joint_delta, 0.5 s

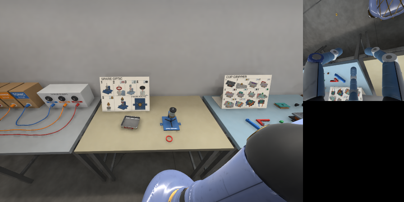R joints 68 0 -4 117 0 50 -110, 181 -375 988, 6 -20 -98, 78 62 -8, 64, tips 0 -40 147, 35 20 146, -34 20 146. Torso joints 455. Base. Camera 26 149 1491, 78 -2 -63, -3 -100 0

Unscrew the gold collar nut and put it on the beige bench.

R587588520614490274533500t500500500i500500500m500500500
